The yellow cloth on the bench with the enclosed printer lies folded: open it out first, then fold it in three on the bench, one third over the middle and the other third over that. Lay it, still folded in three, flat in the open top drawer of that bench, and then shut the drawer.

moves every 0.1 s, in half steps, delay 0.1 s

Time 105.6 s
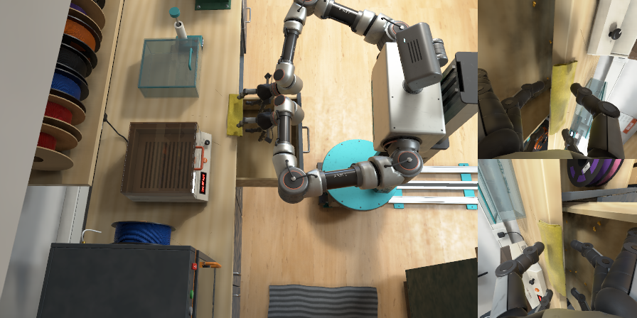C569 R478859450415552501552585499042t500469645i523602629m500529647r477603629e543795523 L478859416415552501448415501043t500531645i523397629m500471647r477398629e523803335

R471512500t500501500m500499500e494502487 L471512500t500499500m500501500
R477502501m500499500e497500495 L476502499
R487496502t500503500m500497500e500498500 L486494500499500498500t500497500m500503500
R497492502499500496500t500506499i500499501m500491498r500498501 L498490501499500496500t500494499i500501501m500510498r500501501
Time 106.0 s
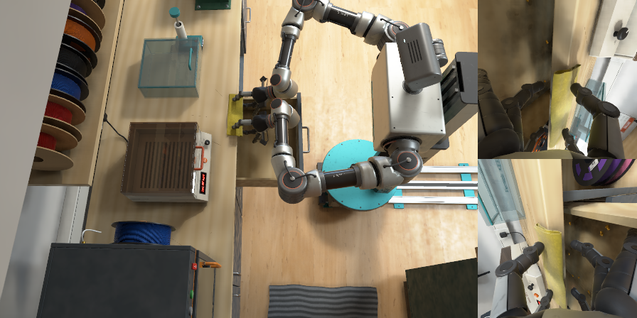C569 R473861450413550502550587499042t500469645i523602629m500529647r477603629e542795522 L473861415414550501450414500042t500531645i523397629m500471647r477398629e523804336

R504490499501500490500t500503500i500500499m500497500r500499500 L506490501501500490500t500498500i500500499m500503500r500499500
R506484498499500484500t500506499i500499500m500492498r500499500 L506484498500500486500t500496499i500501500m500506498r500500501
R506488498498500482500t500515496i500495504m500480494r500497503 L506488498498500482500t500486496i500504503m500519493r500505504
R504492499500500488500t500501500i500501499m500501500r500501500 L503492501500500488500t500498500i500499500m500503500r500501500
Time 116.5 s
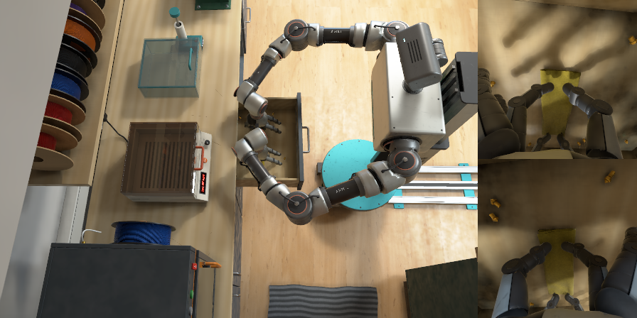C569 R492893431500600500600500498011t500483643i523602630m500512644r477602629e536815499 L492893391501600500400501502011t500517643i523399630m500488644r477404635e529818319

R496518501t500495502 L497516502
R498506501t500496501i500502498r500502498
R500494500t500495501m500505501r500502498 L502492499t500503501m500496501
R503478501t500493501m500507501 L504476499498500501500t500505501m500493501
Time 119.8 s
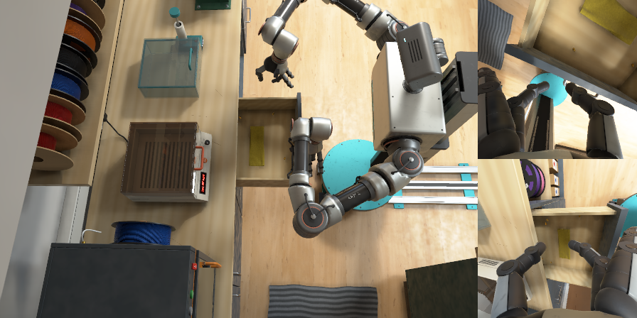C569 R505825461473596500596527498036t500472645i523601630m500526647r477599633e555777537 L546858385490599500471497596026t500523645i523403634m500479647r477399631e535795304

R500468548 L525570498i500495495
L512576500
L503572498501500502500
L496562498502500506500
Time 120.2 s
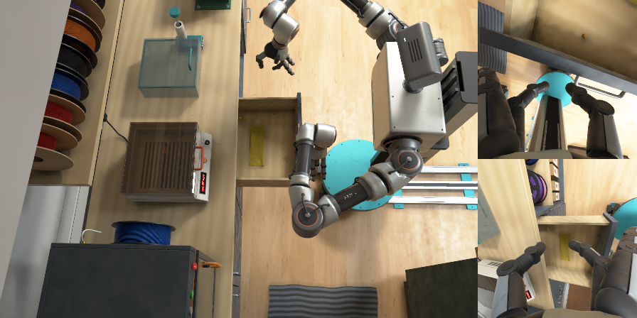C569 R505821467474596500596526499036t500472645i523601630m500526647r477599633e558776541 L549873385490600500476498597026t500523645i523402633m500479647r477399631e534805306

L484538501499500510500
R501500502 L468516502500500514500e498496504
L455504501500502522500
L445502500500502526500
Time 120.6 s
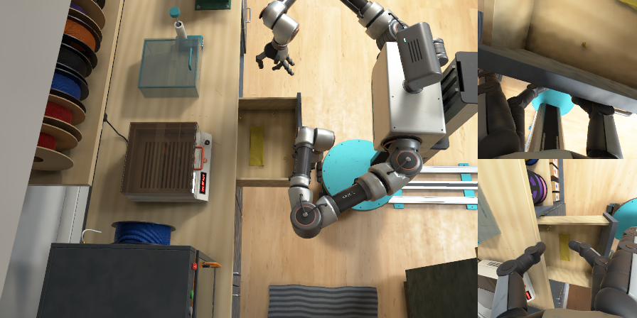C569 R505821468474596500596526498036t500472645i523601630m500526647r477599633e558776541 L543879385479598500477495597026t500523645i523402633m500479647r477399631e534806306

L432502501499502532500
L422500501500502536500
L420500502499502539500
L421500499499502539500
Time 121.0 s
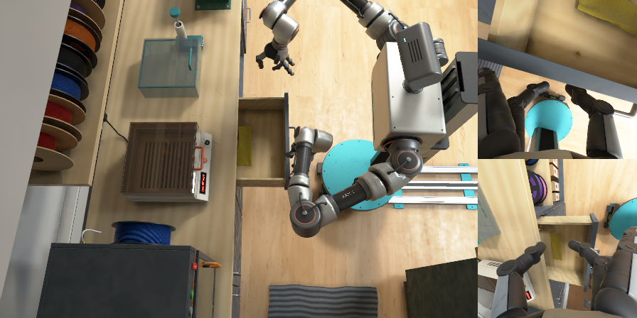C569 R505821467474596500596526498036t500472645i523601630m500526647r477599633e558776541 L527879385455589500481490598025t500522645i523402633m500479647r477399631e533805307

L422500501499502539500e494498506
L421502499498502537500e495500510
L420502502499502532500e496502505
L418502503499502524500t500502501e498502504
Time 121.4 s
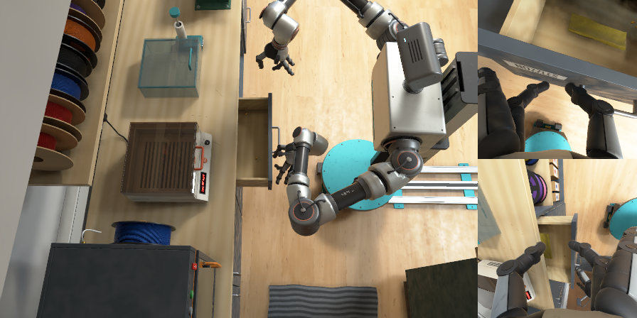C569 R505821467474596500596526498036t500472645i523601630m500526647r477599633e558776541 L509879386433575500486487598025t500522645i523402633m500479647r477399631e532806309

L417500501498502516500e498494501
L416500500498502508500e499490503
L415500501499502506500
L417500501499502506500t500503500
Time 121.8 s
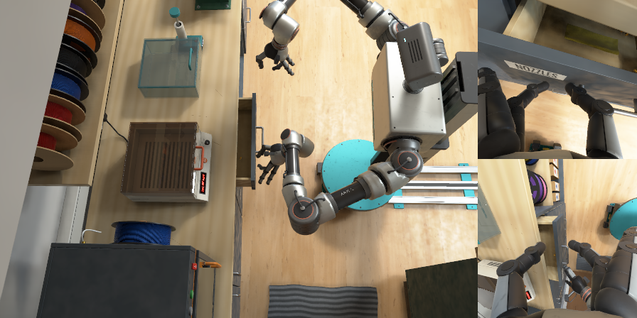C569 R506821467474596500596526498036t500472645i523601630m500526647r477599633e558776541 L491879386427569500488487598025t500522645i523402633m500479647r477399631e532804310

L425500501
L433500500499502503500
L452500500
L469500501
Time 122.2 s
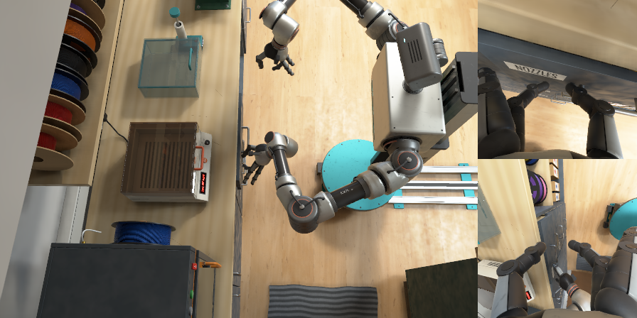C569 R505821467474596500596526498036t500472645i523601630m500526647r477599633e558776541 L477879386426567501490488599026t500523644i523402633m500479647r477399631e531804311

L477500501t500502501
L474500500e496492505
L474500500
L477500501
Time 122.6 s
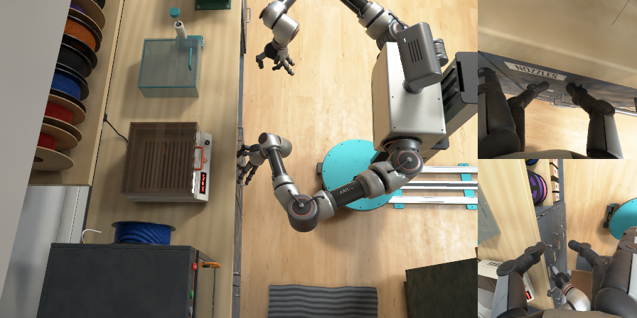C569 R505821467474596500596526498036t500472645i523601630m500526647r477599633e558776541 L471879386426567501490488599026t500523645i523402633m500479647r477399631e531803312

L487500502
L487500499
hold
Lt500504502
hold
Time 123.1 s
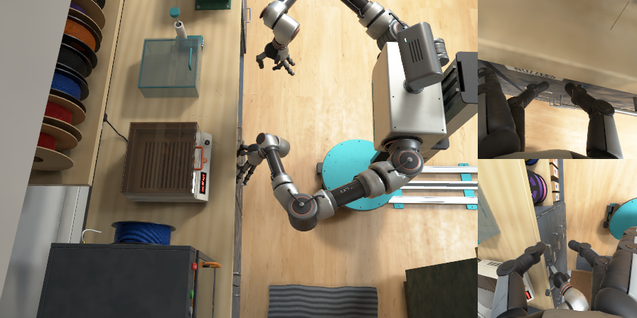C569 R506821467474596500596526498036t500472645i523601630m500526647r477599633e558776541 L471879386426568502491488599024t500521644i523402633m500479647r477399631e531803312

Lt500505502
R496502501
R493504500
Lt500506502
hold
Lt500506503
Lt500507503
L496500498
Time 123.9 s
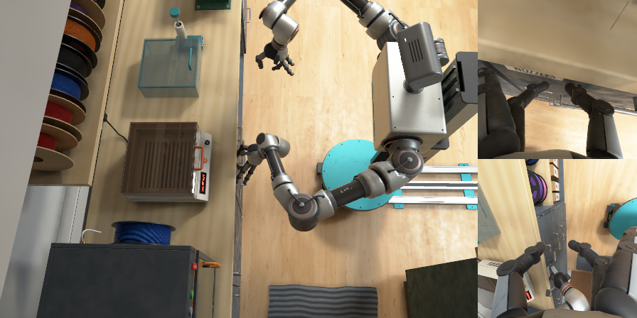C569 R505821467474596500596526498036t500472645i523601630m500526647r477599633e558776540 L471879386426568502491488599024t500521645i523402633m500479647r477399631e531803312

L522496497
L549490499
L565484498t500500499
L569476496499498496500t500496498
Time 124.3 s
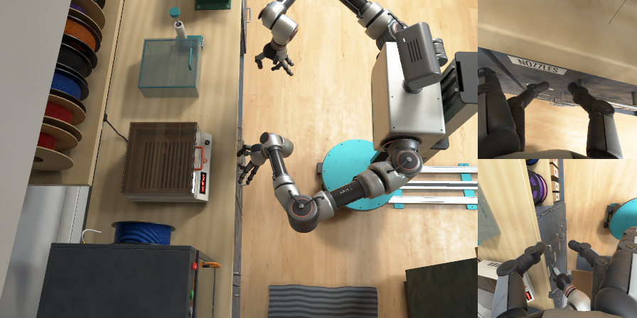C569 R504822467474597500597526498036t500472645i523601630m500526647r477599633e558776540 L478877386426567501490487599030t500527647i523402633m500479647r477399631e532803310

L566464491500500486500e510470479
L562452486500500478500e516454473
L560442482500500474500
L562438481498500471500
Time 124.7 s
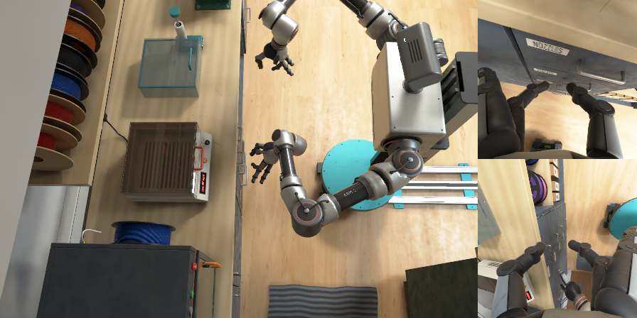C569 R505822467474597500596526498036t500472645i523601630m500526647r477599633e558777540 L492869384434575501489488599027t500524645i523402633m500479647r477399631e535795304

L561434480499500469500
L553442482499500472500
L530468490499500484500
L508492497500500493500
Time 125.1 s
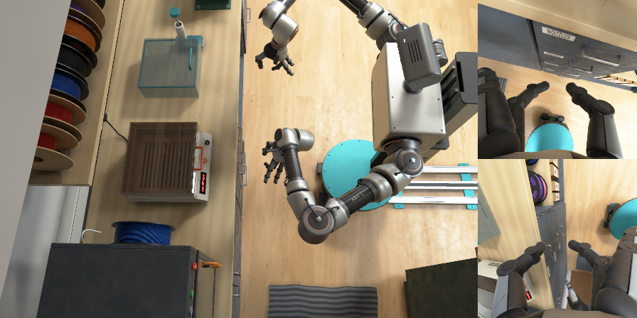C569 R505821467474596500596526498036t500472645i523601630m500526647r477599633e558777540 L504856380449586501487491599026t500523645i523402633m500479647r477399631e539788298

hold
hold
hold
hold
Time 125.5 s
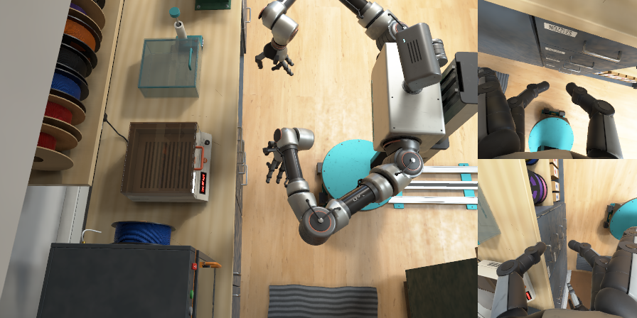C569 R505821467474596500596526498036t500472645i523601630m500526647r477599633e558777540 L504856380450587501487491599026t500523645i523402633m500479647r477399631e539788298

hold
hold
hold
hold
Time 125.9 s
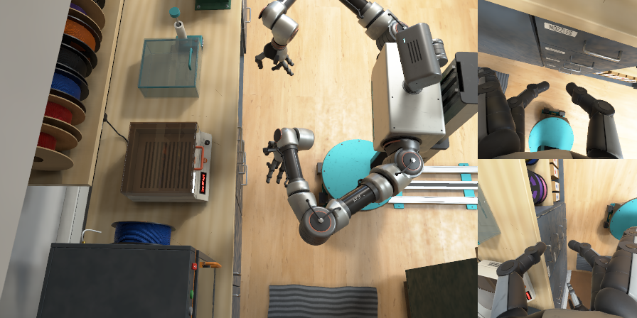C569 R505821467474596500596526498036t500472645i523601630m500526647r477599633e558777540 L504856380450587501487491599026t500523645i523402633m500479647r477399631e539788298

hold
hold
hold
hold
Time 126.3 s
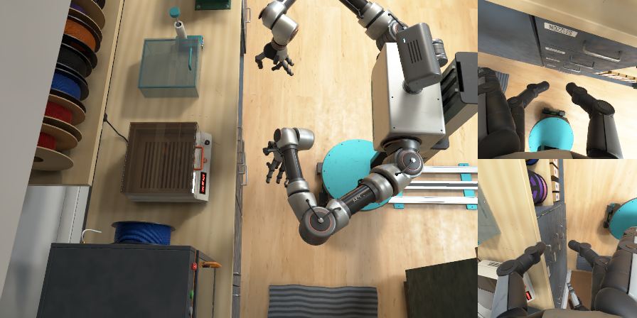C569 R505821467474596500596526498036t500472645i523601630m500526647r477599633e558777540 L504856380450587501487491599026t500523645i523402633m500479647r477399631e539788298

done
